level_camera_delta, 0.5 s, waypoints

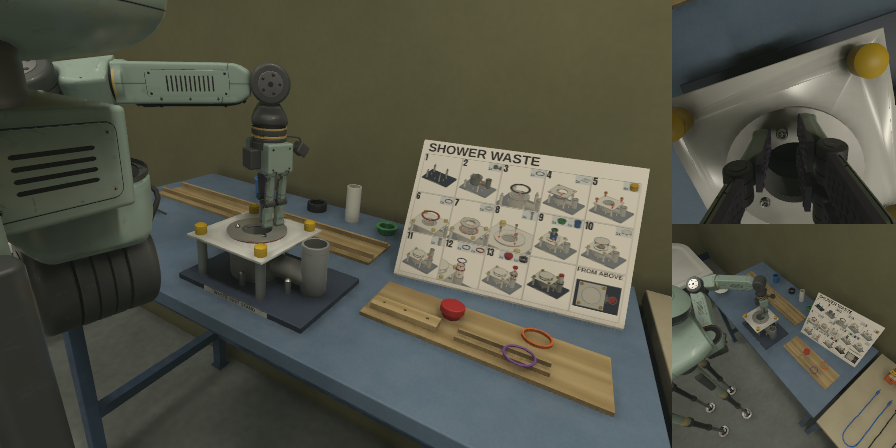R -113 282 724, 0 100 0, 65 0 -76, 20. Base. Camera 1252, 3 37 93, 100 -7 0

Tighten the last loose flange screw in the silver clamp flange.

R508502499500361500501 B500499500
